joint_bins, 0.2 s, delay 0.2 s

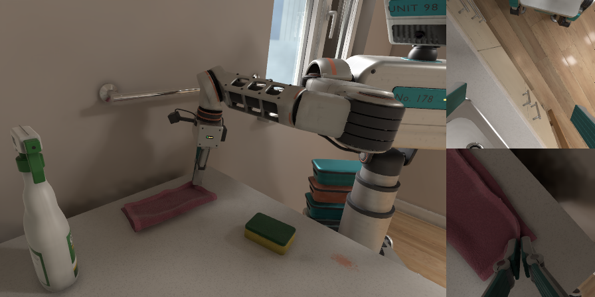R joints 95 0 85 130 57 102 -85, 224 -635 947, -5 -15 -99, -97 -22 8, 4. L joints 119 -3 -95 76 -99 110 -138, 488 -84 1083, 0 0 -100, 0 100 0, 144. Torso joints 260. Camera 882 -575 1309, -93 1 -38, -1 100 5

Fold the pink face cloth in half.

129 128 128 128 127 128 128 64 128 128 128 128 128 128 128 255 128
